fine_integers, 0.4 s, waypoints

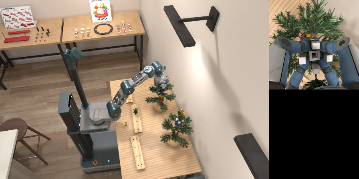R 673 99 360, 27 6 -96, 8 -100 -4, 30, tips 0 -24 157, 25 0 158, 0 24 157, -26 0 158. Base. Camera 303 -984 1665, 7 63 -77, 99 -12 -1
67254,9900,36034,-30593,-1211,-4329,2997,0,-2448,15676,2491,0,15789,0,2449,15704,-2554,0,15763,0,0,0

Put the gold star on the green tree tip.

67267,9914,36043,-30592,-1212,-4323,4741,0,-3318,15773,3353,0,15759,0,3287,15759,-3353,0,15757,-1,2,-3
